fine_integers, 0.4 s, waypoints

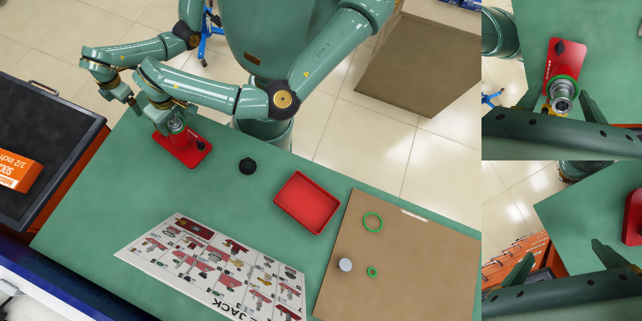R 460 -304 50, 0 0 -100, 0 100 0, 110. L 447 -69 142, 0 0 -100, 100 -6 0, 70. Base. Camera 660 321 853, -30 -21 -93, -58 81 1
46032,-30424,5005,-2,-31413,-3,11000,44689,-6888,14246,-22818,-21586,87,6982,0,0,0

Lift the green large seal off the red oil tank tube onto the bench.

46076,-30408,4967,2,-31417,-7,11000,44696,-6882,14221,-22829,-21621,105,6682,33,-7,0
